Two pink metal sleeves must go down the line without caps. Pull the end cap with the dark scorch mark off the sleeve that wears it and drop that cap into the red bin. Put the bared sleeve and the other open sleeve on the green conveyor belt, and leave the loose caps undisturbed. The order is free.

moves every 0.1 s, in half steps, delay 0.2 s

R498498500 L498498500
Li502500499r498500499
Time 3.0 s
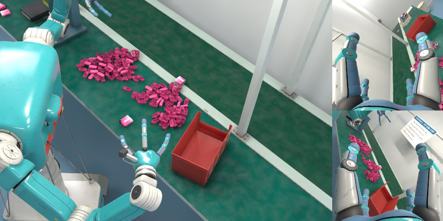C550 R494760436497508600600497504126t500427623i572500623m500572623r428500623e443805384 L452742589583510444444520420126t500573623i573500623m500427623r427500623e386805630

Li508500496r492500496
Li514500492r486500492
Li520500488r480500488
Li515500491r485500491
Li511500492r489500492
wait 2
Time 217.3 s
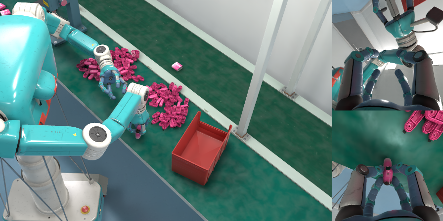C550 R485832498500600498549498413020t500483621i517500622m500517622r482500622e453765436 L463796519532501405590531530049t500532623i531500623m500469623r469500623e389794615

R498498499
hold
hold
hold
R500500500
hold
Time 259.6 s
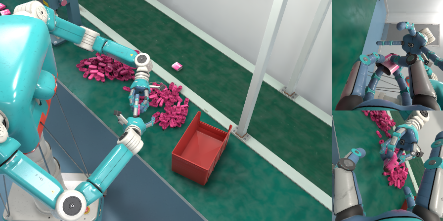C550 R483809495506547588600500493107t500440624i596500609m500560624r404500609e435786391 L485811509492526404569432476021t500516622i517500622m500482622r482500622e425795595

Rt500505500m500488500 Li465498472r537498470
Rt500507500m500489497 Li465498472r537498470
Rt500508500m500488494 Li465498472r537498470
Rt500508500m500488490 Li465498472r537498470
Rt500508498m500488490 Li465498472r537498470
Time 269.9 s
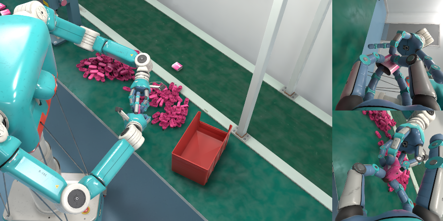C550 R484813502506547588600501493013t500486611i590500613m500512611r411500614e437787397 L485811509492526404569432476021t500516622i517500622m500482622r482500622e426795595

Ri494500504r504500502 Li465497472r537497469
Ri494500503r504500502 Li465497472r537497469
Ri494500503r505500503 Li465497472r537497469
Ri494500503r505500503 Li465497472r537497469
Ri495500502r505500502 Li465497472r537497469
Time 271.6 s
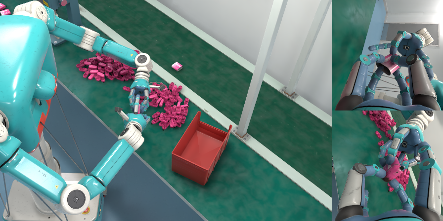C550 R484812501506547588600500493011t500487611i575500622m500511612r425500622e437787397 L485811509492525404569432476021t500516622i517500622m500482622r482500622e425795595

Li465497472r537497470
Li465497472r537497470
Rm500473472 Li465497472r537497470
R500494492 L499502510i465497472r537497470
R501492490 L499504512i465497472r537497470
Li465497472r537497470
Li465497472r537497470
Li465497472r537497470
Li465497472r537497470
Li465497472r537497470
R501492488 L500504515i465497472r537497470
Li465497472r537497470
R502492486 L502504515i465497472r537497470
Li465497472r537497470
Li465497472r537497470
L502506517i465497472r537497470
Li465497472r537497470
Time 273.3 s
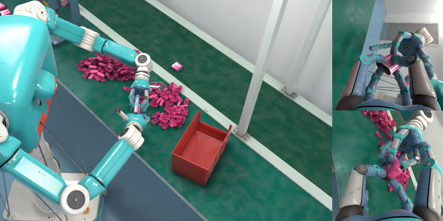C550 R483812501505547588600501494011t500488613i575500622m500512613r425500622e437787397 L485811509491525403569432476021t500517622i517500622m500482622r482500622e425795595

R502490486 Li465497471r537497469
R502490484 L501506519i465497471r537497469
R502490484 Lt500473481m500537470r537500470
hold
L503506519
hold
hold
R503490482 L502508521
L502508523
R503490482
Rt500519481
hold
hold
R503488482 L504510522
R503486482
L502510521
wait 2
L504512522
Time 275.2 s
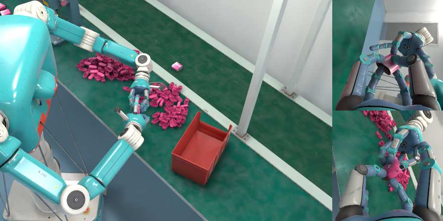C550 R483812501505547588600501494010t500488613i575500622m500511613r425500622e437787396 L485811509491524403569431476021t500517622i517500622m500482622r482500622e425795594

R500486484 L507512521
hold
L504510522
R502486484 L502510523
R506486485 L500510523
R509486484 L500510523
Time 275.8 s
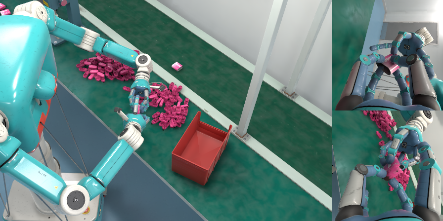C550 R483812501506547588600501493010t500488613i575500622m500512613r425500622e437787396 L485811509490524403569431476021t500517622i517500622m500482622r482500622e425795594

R507486483
R503486482 L502510521
R498486483 L505510520
L507512521
hold
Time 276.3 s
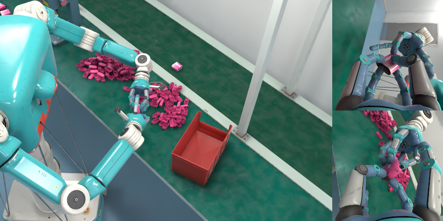C550 R483812501505547588600501494010t500488613i575500622m500511613r425500622e437787396 L485811509491524403569431477021t500517622i517500622m500482622r482500622e425795595

R502486484 L504510522
R502486484 L502510523
hold
hold
hold
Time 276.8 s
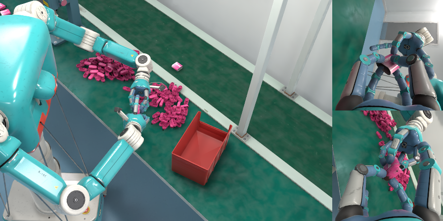C550 R483812501505547588600501493010t500488613i575500622m500512613r425500622e437787396 L485811509491524403569431476021t500517622i517500622m500482622r482500622e425795594

R505484483 L502512521
hold
L502514523
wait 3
R503482482498502499500
R505482483494502498500
R504482485492500498500
R504484485492500500500
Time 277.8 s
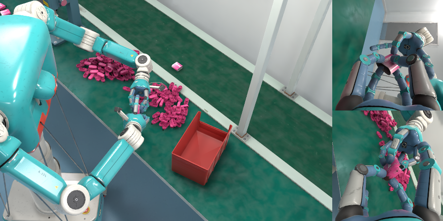C550 R483812501505548588600501494010t500488613i575500622m500512613r425500622e437786396 L485812509491524403569431477021t500517622i517500622m500482622r482500622e425795594

R505484483
L502512521
hold
hold
R502484484 L502514521
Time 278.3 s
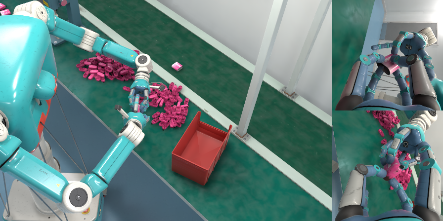C550 R483812501504553585600501494010t500488613i575500622m500512614r425500622e439784397 L485812509491523403569431477021t500517622i517500622m500482623r482500622e425795594

R502482484 L502516521
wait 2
R500482484 L506514522
R498482485 L509514521
R498482485
hold
R502482486 L502514523
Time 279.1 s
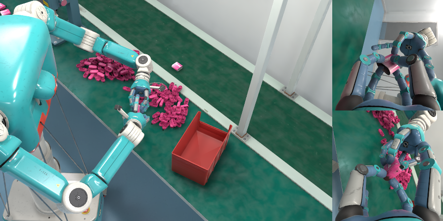C550 R483812500505553585600501494010t500488614i575500622m500512614r425500622e439784396 L485812509490523403569431477021t500516622i517500622m500482623r481500622e426795594

R508482486 L496514524
hold
hold
R503482482 L503514519
R498482483 L509516521
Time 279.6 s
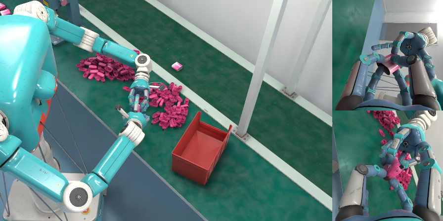C550 R483812501504553585600501495010t500488614i575500622m500512614r425500622e439784397 L485812509491523403569431477021t500517622i517500622m500482623r482500622e425796594

R498482485 L509516521
hold
R500482485 L504514524
R504482486 L502514523
hold
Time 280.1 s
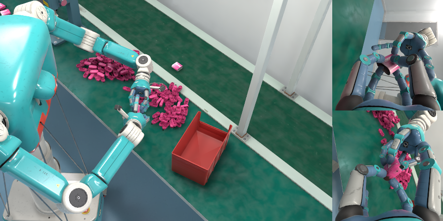C550 R483812500505553585600501494010t500488614i575500622m500512614r425500622e439784396 L485812509490523403569431477021t500516622i517500622m500482623r481500622e426795594

hold
hold
R503486488 L502510517
R504490493 L501506513
R503494497 L500502508
R502496501 L499500504
